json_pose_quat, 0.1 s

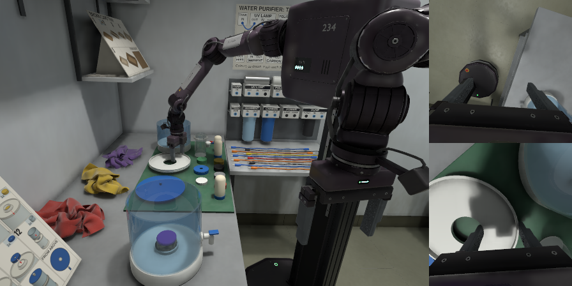R 294 -607 792, -1 0 -100, -84 -55 0, 69. L 383 297 1048, -1 0 -100, 94 -33 0, 110. Base. Camera 726 469 1322, -48 -80 -36, -86 50 3
{"right": {"position": [0.294, -0.607, 0.792], "rotation": [0.000, -0.879, 0.476, 0.004], "gripper": 0.069}, "left": {"position": [0.383, 0.297, 1.048], "rotation": [0.000, -0.817, -0.577, 0.003], "gripper": 0.110}, "base": [0.000, 0.000, 0.000]}

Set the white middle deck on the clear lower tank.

{"right": {"position": [0.294, -0.607, 0.816], "rotation": [0.002, -0.879, 0.477, 0.003], "gripper": 0.059}, "left": {"position": [0.383, 0.298, 1.048]}}
